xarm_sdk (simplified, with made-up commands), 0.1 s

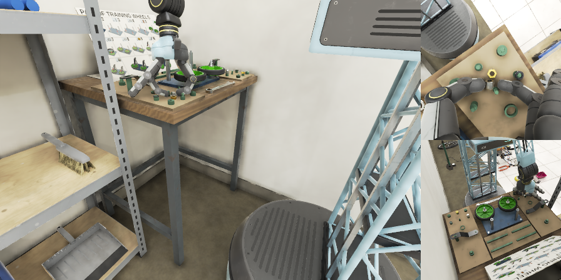R 559 73 814, -20 24 -95, 65 76 5, 24, tips 0 -24 157, 30 124 158, 0 23 160, -30 123 159. Base. Camera 146 586 1012, 40 -78 -49, -88 -48 3
arm.set_servo_cartesian([559.3, 72.7, 814.4, 176.9, -17.8, 140.1])
arm.set_gripper_position(132)
arm.move_thumb(0.0, -23.8, 157.0)
arm.move_index(30.3, 123.8, 157.9)
arm.move_middle(0.0, 23.2, 160.0)
arm.move_ring(-30.3, 122.8, 158.7)
base.move(0.0, 0.0, 0.0)

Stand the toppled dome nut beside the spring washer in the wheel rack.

arm.set_servo_cartesian([558.5, 71.6, 812.3, 176.4, -17.9, 140.3])
arm.set_gripper_position(156)
arm.move_thumb(0.0, -25.4, 158.5)
arm.move_index(30.3, 124.6, 157.7)
arm.move_middle(0.0, 21.9, 160.1)
arm.move_ring(-30.3, 125.6, 156.4)
